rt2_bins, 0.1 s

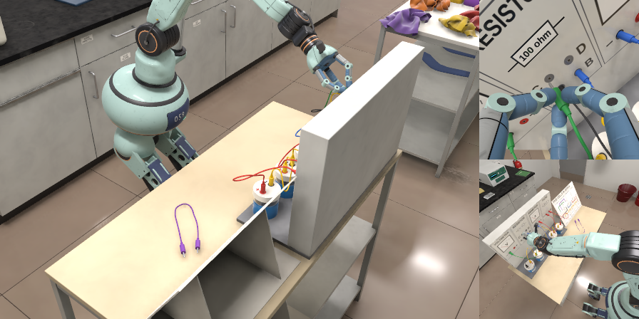R 679 -84 285, 82 -33 -47, -55 -24 -80, 9, tips 0 -12 144, 11 5 144, -11 7 145. Base. Camera 994 -1332 984, -36 70 -61, 88 48 2

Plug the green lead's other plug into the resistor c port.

0 132 127 122 127 129 128 254 128 128 128 128 128 128 128 128 128 128 128 128
